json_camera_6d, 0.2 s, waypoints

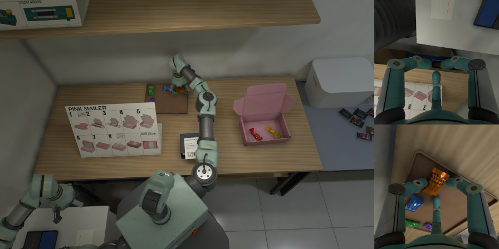R -41 -202 1474, 4 50 87, -3 87 -50, 45, tips 0 -30 147, 26 15 147, -27 16 147. L -476 325 1026, 4 50 86, -76 57 -30, 21, tips 0 18 132, 16 -10 133, -16 -9 133. Base. Camera 1192, -4 -50 -86
{"right": {"position": [-0.041, -0.202, 1.474], "rotation": [0.999, 0.003, -0.048, -0.027, 0.867, -0.497], "gripper": 0.045, "thumb": [0.000, -0.030, 0.147], "index": [0.026, 0.015, 0.147], "middle": [-0.027, 0.016, 0.147]}, "left": {"position": [-0.476, 0.325, 1.026], "rotation": [0.644, 0.648, -0.406, -0.764, 0.572, -0.299], "gripper": 0.021, "thumb": [0.000, 0.018, 0.132], "index": [0.016, -0.010, 0.133], "middle": [-0.016, -0.009, 0.133]}, "base": [0.000, 0.000, 0.000]}

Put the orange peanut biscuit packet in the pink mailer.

{"right": {"position": [-0.041, -0.202, 1.474], "rotation": [0.999, 0.003, -0.048, -0.027, 0.867, -0.497], "gripper": 0.024, "thumb": [0.000, -0.018, 0.147], "index": [0.015, 0.009, 0.147], "middle": [-0.017, 0.010, 0.147]}, "left": {"position": [-0.476, 0.325, 1.026], "rotation": [0.644, 0.648, -0.405, -0.764, 0.572, -0.299], "gripper": 0.020, "thumb": [0.000, 0.017, 0.132], "index": [0.016, -0.010, 0.133], "middle": [-0.016, -0.009, 0.132]}, "base": [0.000, 0.000, 0.000]}
